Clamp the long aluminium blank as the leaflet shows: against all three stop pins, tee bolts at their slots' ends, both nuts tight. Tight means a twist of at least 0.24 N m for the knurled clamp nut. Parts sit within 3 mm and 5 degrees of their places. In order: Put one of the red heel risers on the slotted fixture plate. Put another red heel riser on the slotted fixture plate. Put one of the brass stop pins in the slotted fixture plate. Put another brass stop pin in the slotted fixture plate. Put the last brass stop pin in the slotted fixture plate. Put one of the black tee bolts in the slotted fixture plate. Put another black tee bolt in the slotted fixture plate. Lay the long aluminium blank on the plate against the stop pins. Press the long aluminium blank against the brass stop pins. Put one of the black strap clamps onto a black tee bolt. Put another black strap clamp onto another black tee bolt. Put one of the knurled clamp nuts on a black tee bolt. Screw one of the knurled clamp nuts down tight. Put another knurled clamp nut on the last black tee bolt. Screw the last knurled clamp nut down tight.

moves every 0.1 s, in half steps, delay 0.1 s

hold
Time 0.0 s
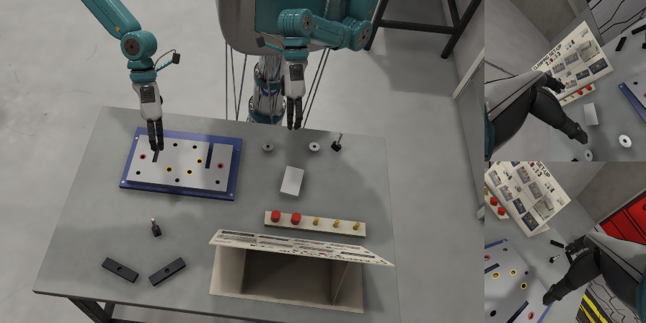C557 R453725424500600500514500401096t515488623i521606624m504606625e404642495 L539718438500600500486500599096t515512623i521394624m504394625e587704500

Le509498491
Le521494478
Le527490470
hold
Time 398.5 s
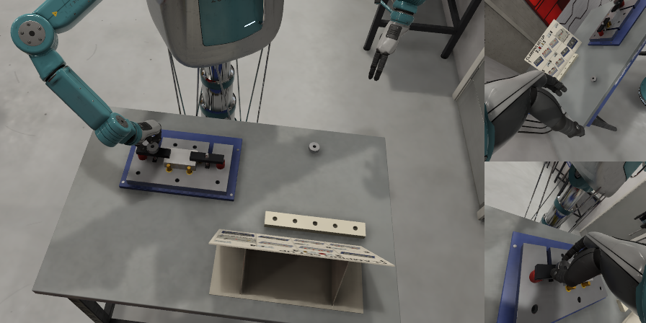C557 R440766439498600501569500573015t524528623i515572625m507545562e384675452 L612728491501600499541500591083t515502625i521405626m504404625e616660580

Rt494486501i500514500m500499509
Rt494490500i500507500m499499507
Rt496495500i500501500m499500505
Ri500498500
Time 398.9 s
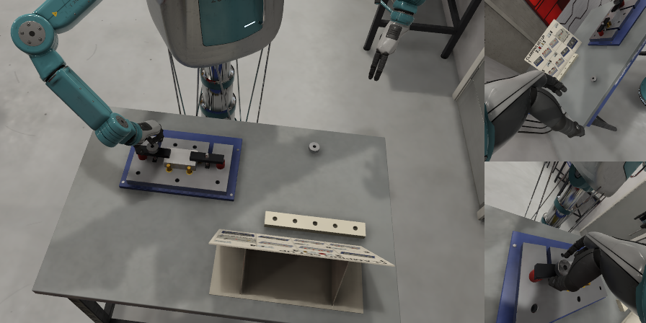C557 R440766439498600501568500573036t517513624i515585625m506543572e384675452 L612728491501600499541500591083t515502625i521405626m504404625e616660580

R500498500t499498500i500499500
R501488498t499499500m500500501
R502476497t499498500i500502500
R500462497500502500500
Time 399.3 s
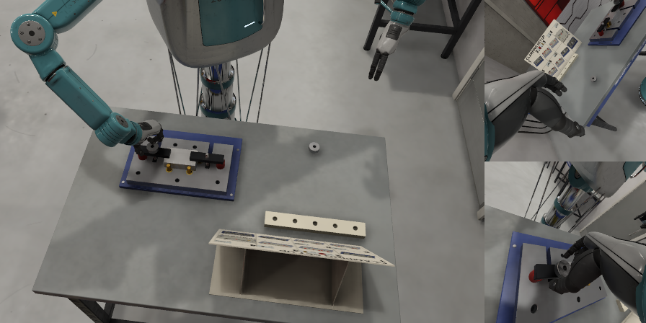C557 R441765438498600501568500573038t515510624i515583625m506543574e383674452 L612728491501600499541500591083t515502625i521405626m504404625e616660580

R494454498500504500500t500498500
R483458500500512500500
R471470499498520499500
R461478499498528499500
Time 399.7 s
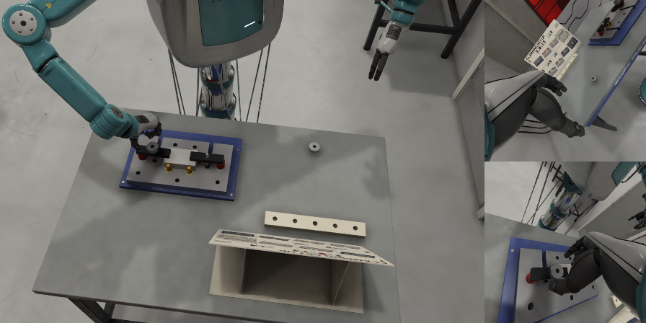C557 R438756438498600501573501569040t515509624i515585625m506543574e378667456 L612728491501600499541500591083t515502625i521405626m504404625e616660580

R455482497500530500500
R454486496501532498500
R453488493500532497500
R452488495498532499500
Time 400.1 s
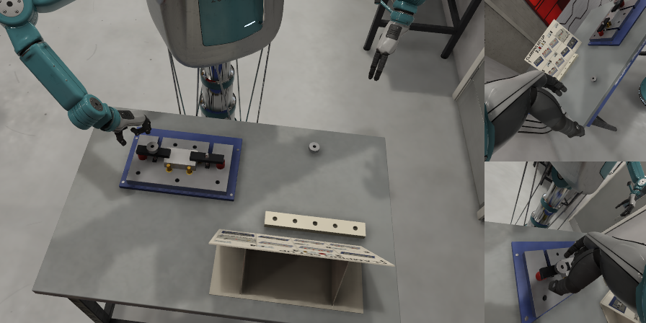C557 R429752437499600501586500551041t515508624i515585625m506543574e373659462 L612728491501600499541500591083t515502625i521405626m504404625e616660580

R454486496500532500500
R454486496500532500500
R454488496500532500500
R455490497498530499500
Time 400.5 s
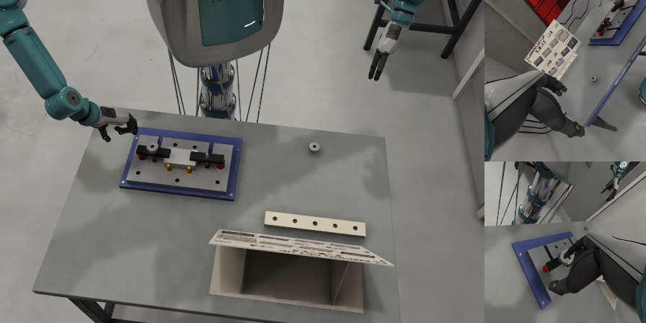C557 R419750437500600501596500529041t515508624i515585625m506543574e369651468 L612728491501600499541500591083t515502625i521405626m504404625e616660580

R460490498498526499500
R466492500500522500500
R473492500500518500500
R481494499500514500500
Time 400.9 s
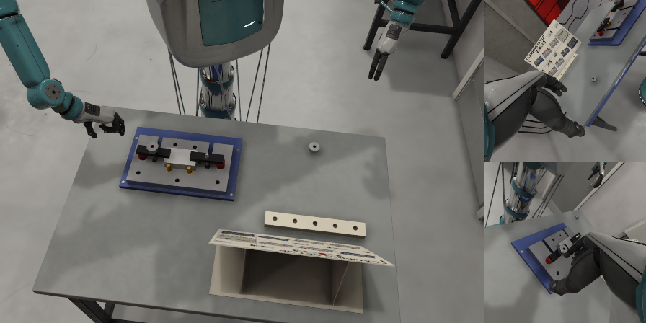C557 R411748436500600500599500511041t515508624i515585625m506543574e368646472 L612728491501600499541500591083t515502625i521405626m504404625e616660580

R487496498500510500500
hold
R497500500
hold
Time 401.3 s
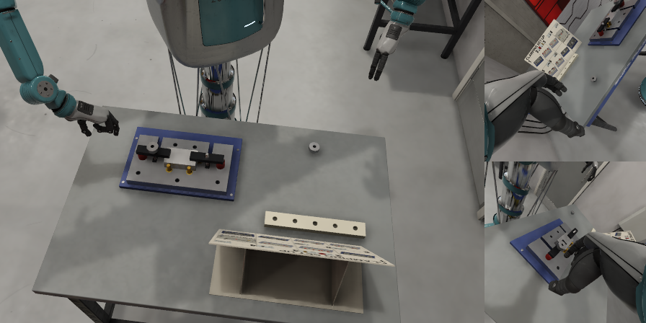C557 R409747436500600500600500505041t515508624i515585625m506543574e367645473 L612728491501600499541500591083t515502625i521405626m504404625e616660580

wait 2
Lt501501500i499498500m500508499
Lt500505500i497495500m500531490
Lt500508499i495492499m501544472
Lt500508498i495493498m502539459
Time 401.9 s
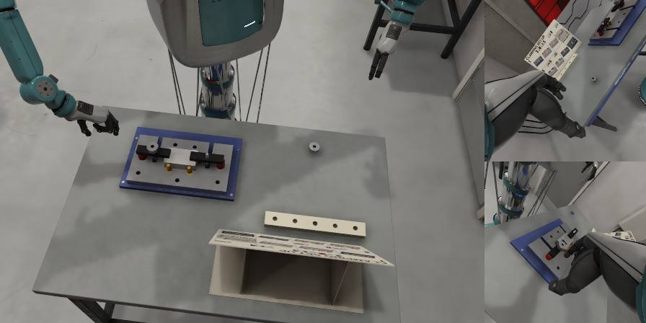C557 R409747436500600500600500505041t515508624i515585625m506543574e367645473 L612728491501600499541500591075t515507624i518398625m504436613e616660580

Lm502520465
hold
Lm500502493
Lm500501495
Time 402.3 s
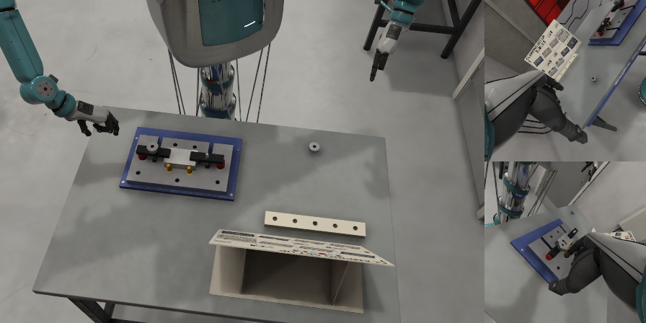C557 R409747436500600500600500505041t515508624i515585625m506543574e367645473 L612728491501600499541500591071t515512623i515395624m506457578e616660580

Lm500500496
hold
hold
hold
L492506494500498500500t500496501i500504501
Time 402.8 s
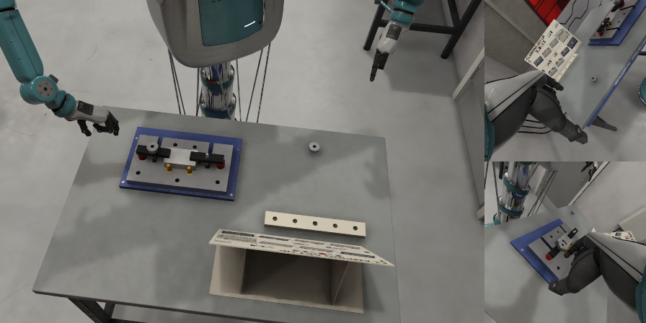C557 R409747436500600500600500505041t515508624i515585625m506543574e367645473 L612728491501600499541500591072t515512623i515395624m506456574e616660580

L485514487500496500500t500497501i500503501
L476524478500492500500t500500501i500499500
L470532473500490500500t500499501i500501500
L460542467500488500500t500500501i500501500
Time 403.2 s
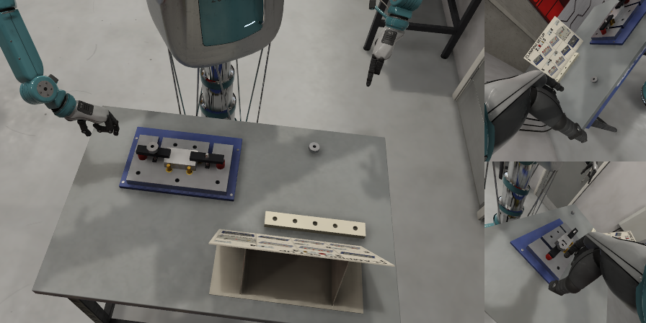C557 R409747436500600500600500505041t515508624i515585625m506543574e367645473 L608732487501600500537500593069t515511624i515396624m506456574e616666578

L453550459500486500500t500498501
L448554456499486502500
L445554456499486502500t500498501i500497499
L449554458500484500500t500495501i500501500m500500499
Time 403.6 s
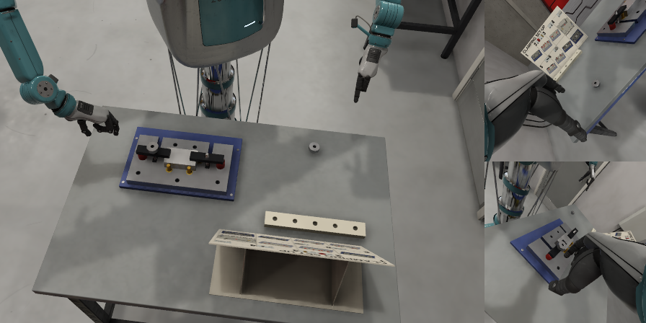C557 R409747436500600500600500505041t515508624i515585625m506543574e367645473 L597744478500600500527500596064t515508624i515402626m506456574e613681571

L450552460500484500500t500498500i500498499m500501500
L451552458498486499500t500498501i500499500m500501500
L450554457498486499500t500494501i500503500m500500498
L447552457500484500500t500500499i500497499m500499500
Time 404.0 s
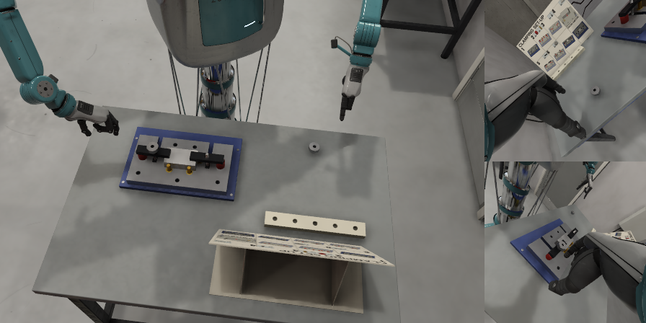C557 R409747436500600500600500505041t515508624i515585625m506543574e367645473 L587755469500600500516500599058t515504625i515405627m506457573e607696562

L449552458500484500500t500498500i500499499m500499500
L450552457500484500500t500503499i500497499m500500501
L451552455500484500500t500499500i500501500
L458554463498488499500t500494501i500506501m500500499
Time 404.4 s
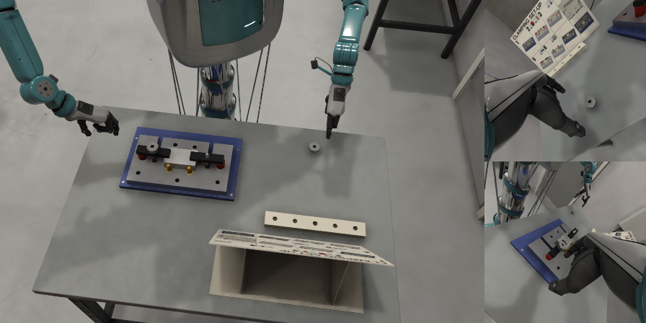C557 R409747436500600500600500505041t515508624i515585625m506543574e367645473 L576766460500600500504500600058t515503625i515403626m506456574e596709553

L468558470498490499500t500497500i500503500m500500501
L481554482t500498499m500500501
L490548490i500500499
L497538498t500498499i500502499
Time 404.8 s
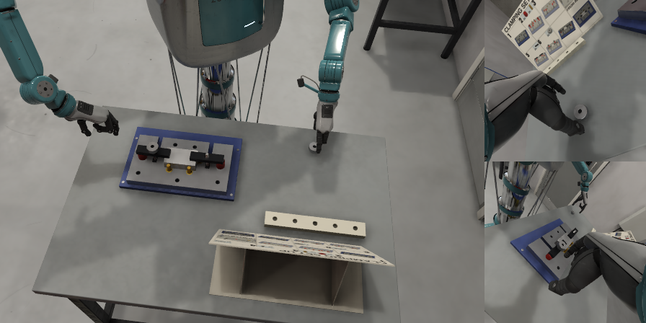C557 R409747436500600500600500505041t515508624i515585625m506543574e367645473 L571777455500600500500500600052t515499624i515407626m506456574e588715549

L497526500t500497500i500502500
L500512500t500490501i500508501m500500498
L500504500t500499500i500501500m500500499
Lm500500501
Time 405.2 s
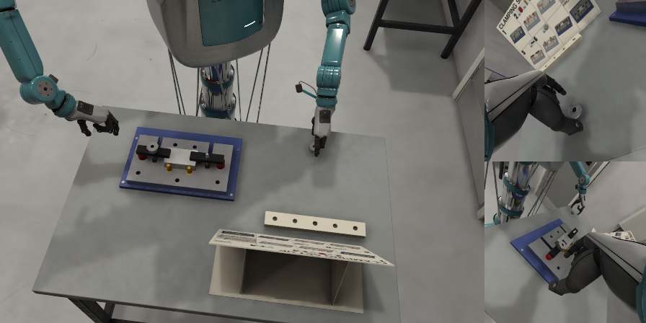C557 R409747436500600500600500505041t515508624i515585625m506543574e367645473 L571781455500600500500500600043t515493625i516413626m506456573e587716548

Lm500500501
L500500500t500499500i500501500
L502504501t500496500i500503500
L502508501t500497500i500502500
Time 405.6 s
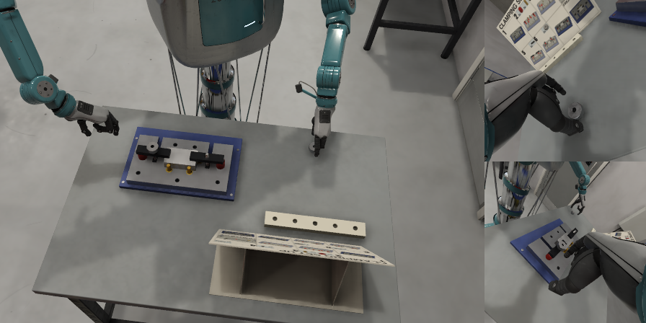C557 R409747436500600500600500505041t515508624i515585625m506543574e367645473 L571781455500600500500500600045t516495624i515412626m506456574e587716548

L502512501
L500514500t500495500i500505500m500500499
L502516501t500498500i500502500m501500500
L502516501t500496500i500504500m500500501
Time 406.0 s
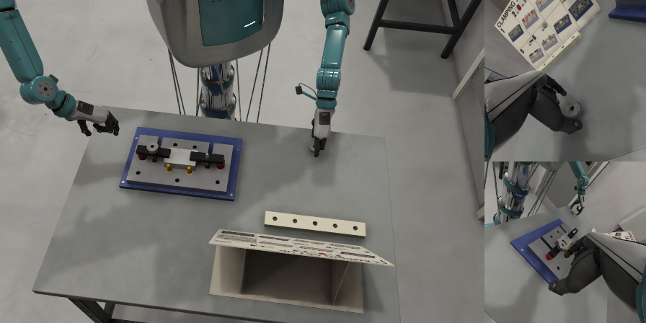C557 R409747436500600500600500505041t515508624i515585625m506543574e367645473 L571784455500600500500500600040t516491624i516415626m506456574e586716548

L500514500t500496500i500505500m500500501
L501512498t499496500
L501510498t499496500i499504500
Lt500499500i500502500m500500499
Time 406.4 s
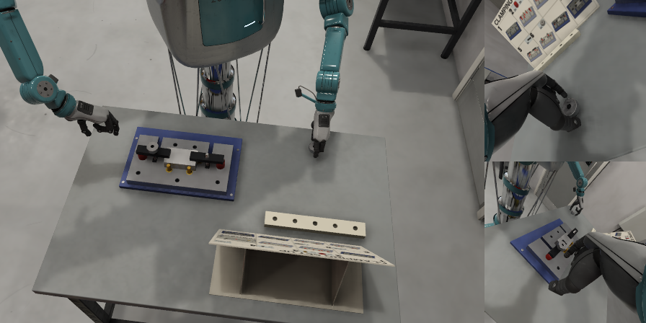C557 R409747436500600500600500505041t515508624i515585625m506543574e367645473 L571787455500600500500500600033t515487624i515420626m506456575e585717547

L500502500t500495500i500506500m500500498
Lt500501500i500501500m500500499
Lt500496500i500505500
Lt500499500i500503500m500500501
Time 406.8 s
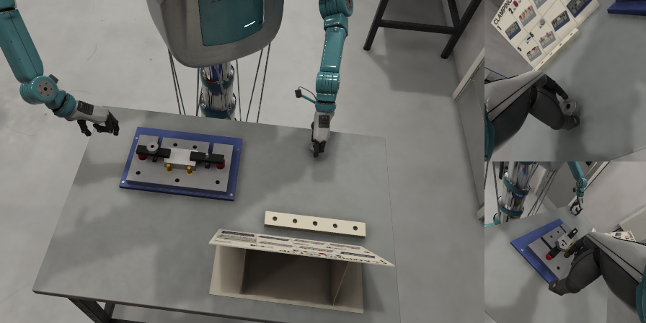C557 R409747436500600500600500505041t515508624i515585625m506543574e367645473 L571787455500600500500500600028t515484624i515425626m506456573e585717547

Lt500495500i500506500
Lt500496500i500506500
Lt500495500i500506500
Lt500496500i500506500
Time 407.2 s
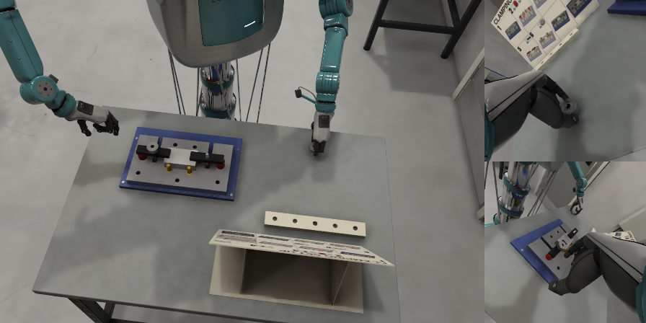C557 R409747436500600500600500505041t515508624i515585625m506543574e367645473 L571787455500600500500500600021t515480624i515431626m506456574e585717547

Lt500499500i500501500
Lt500497499i500505498
Lt500492499i501509498m500500497
Lt500491498i501510497
Lt500490498i501509498m500500497
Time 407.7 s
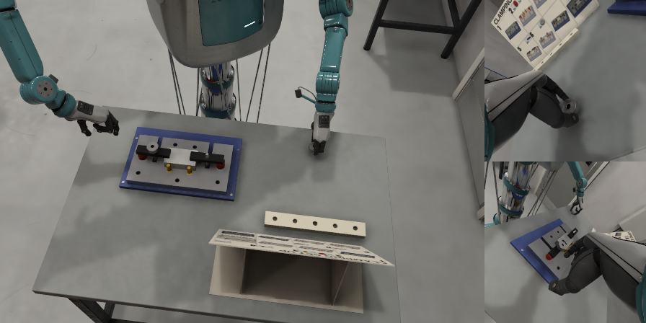C557 R409747436500600500600500505041t515508624i515585625m506543574e367645473 L571787455500600500500500600019t515479624i515433625m507456573e585717547

Lt501490498i501510498m500500497
Li501509498m500500497
Lm500500497
hold
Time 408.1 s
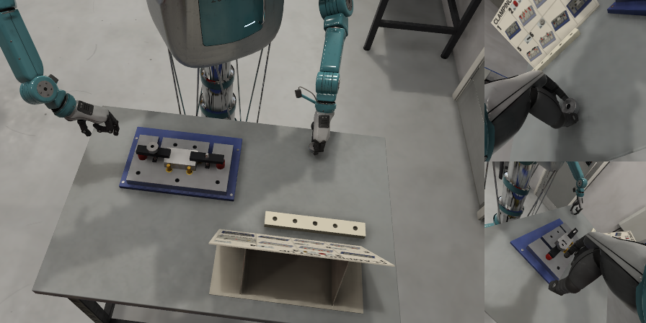C557 R409747436500600500600500505041t515508624i515585625m506543574e367645473 L571787455500600500500500600019t515479624i515433625m507456568e585717547

Lm500500497
hold
L498500499m500500497e512492494
Le527480487
Le534472483
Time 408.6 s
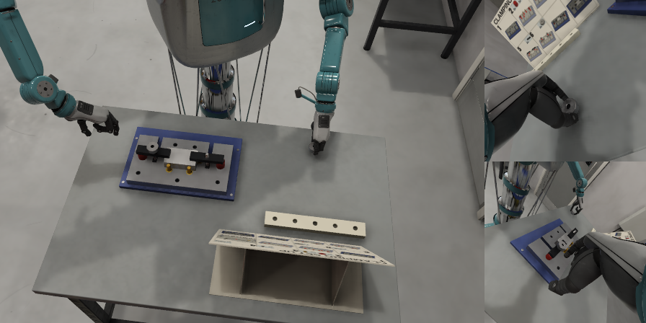C557 R409747436500600500600500505041t515508624i515585625m506543574e367645473 L571787455500600500500500600019t515479624i515433625m507456565e587715546

Lm500499498e536470481
Le535470478
Le532470476
Le527470475
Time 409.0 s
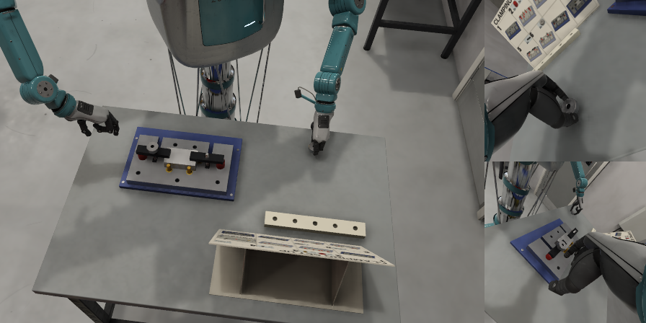C557 R409747436500600500600500505041t515508624i515585625m506543574e367645473 L571787455500600499500501600019t515478624i515433625m507455563e594709542

L502498501
L502494501
L500490500
L500486500e510490497
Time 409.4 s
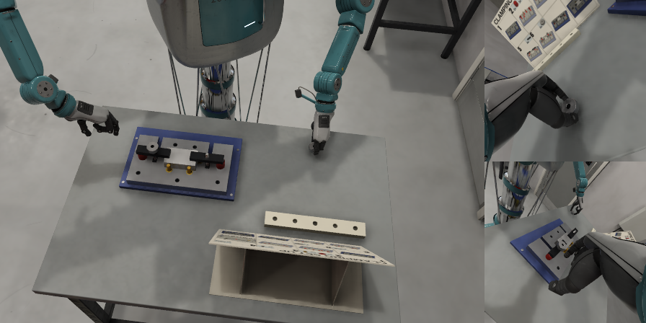C557 R409747436500600500600500505041t515508624i515585625m506543574e367645473 L571786455500600500500500600019t515478624i515433625m507455562e597706540

L500482500
L500476500
L497470500
L494460498
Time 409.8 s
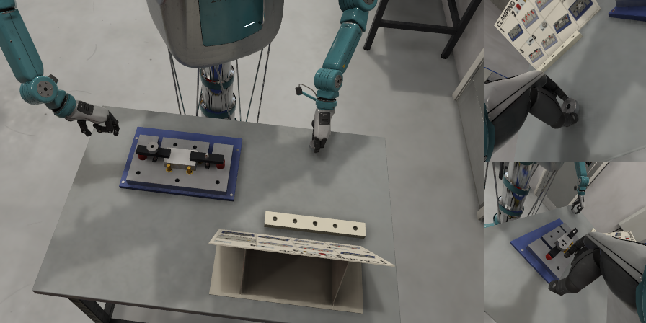C557 R409747436500600500600500505041t515508624i515585625m506543574e367645473 L571782455500600500500500600019t515478624i515433625m507455562e599704541

L479458495
L459460488
L444466485
L436472483
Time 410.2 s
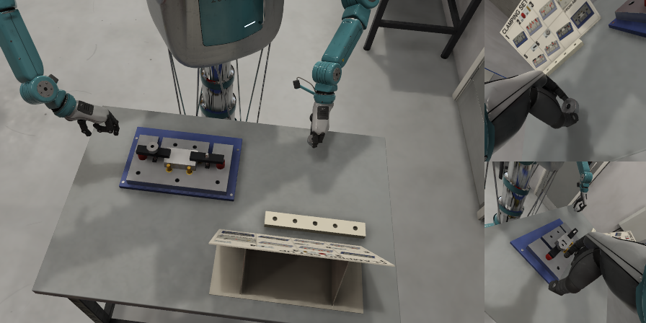C557 R409747436500600500600500505041t515508624i515585625m506543574e367645473 L565774454500600500500500600019t515478624i515433625m507455562e599704539

L434476485
L436480486
L437480485e474512467
L434480485
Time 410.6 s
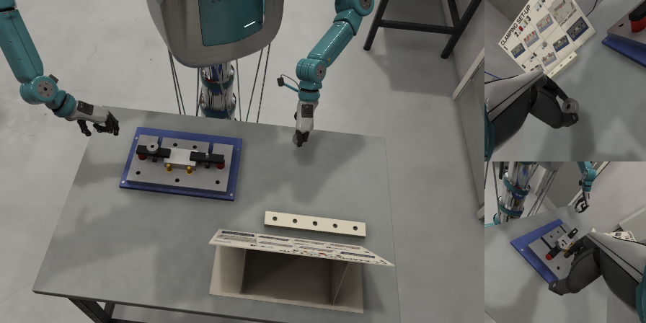C557 R409747436500600500600500505041t515508624i515585625m506543574e367645473 L552769451500600500500500600019t515478624i515433625m507455562e593707533

L434478482
L433478484
L434480485
L434480485
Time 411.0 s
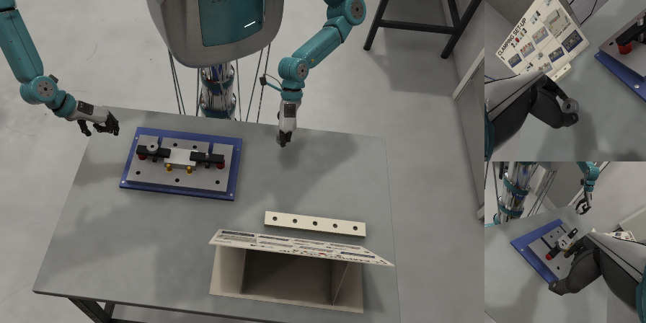C557 R409747436500600500600500505041t515508624i515585625m506543574e367645473 L538765447500600500500500600019t515478624i515433625m507455562e586710526

L434480485
L434480482e456502461
L434484482
L434486482e459494458
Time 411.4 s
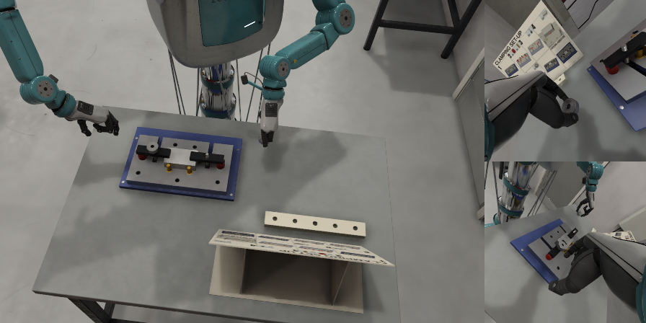C557 R409747436500600500600500505041t515508624i515585625m506543574e367644473 L522761443500600500500500600019t515478624i515433625m507455562e576711518

L434490485
L436488483
L436492483
L434496482
